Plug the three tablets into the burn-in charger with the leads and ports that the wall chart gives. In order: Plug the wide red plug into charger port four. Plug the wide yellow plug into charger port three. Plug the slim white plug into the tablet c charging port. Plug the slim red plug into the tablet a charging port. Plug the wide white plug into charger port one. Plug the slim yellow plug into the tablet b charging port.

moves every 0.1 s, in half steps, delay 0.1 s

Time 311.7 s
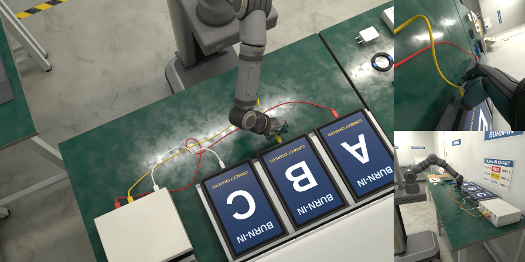C570 R549814361515594470590500544004t515527591i515551592m505537562e526725425

Rt500502500i500495500
Rt500503500i501495500
Rt500504500i501495500
Rt500500499i500499499
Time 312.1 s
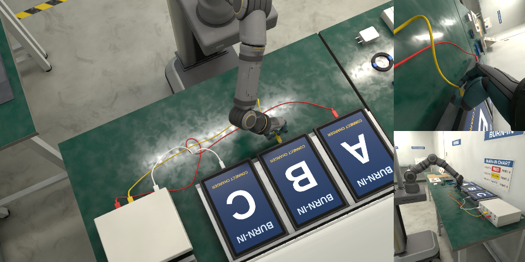C570 R549814361515594470590500544000t515529591i516545592m505537562e526725425

Rt500506497i501493496m500500499
Rt501513492i502488491m500500497
Rt502517490i504484489
Rt501512494i502489493m500500497
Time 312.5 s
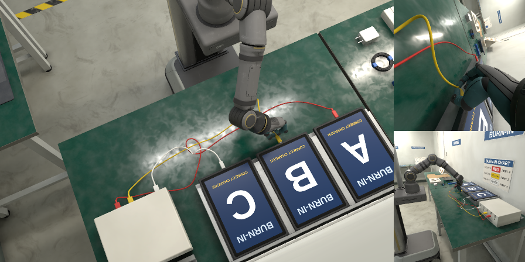C570 R549814361515594470590500544000t515531590i516543591m505537560e526725425

Rt500507497i501492496m500500497
Rt500507498
Ri501493496m500500497
hold
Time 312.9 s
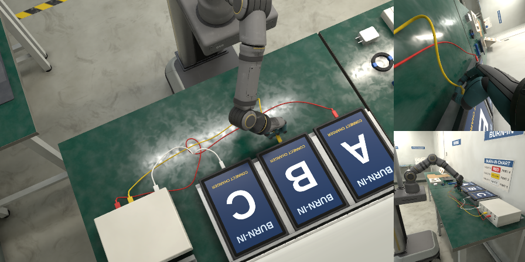C570 R549814361515594470590500544000t515534589i517541591m506537557e526725425

Rm500500498
Rm500500498
Rt501508496m500500498
Rm500501498
hold
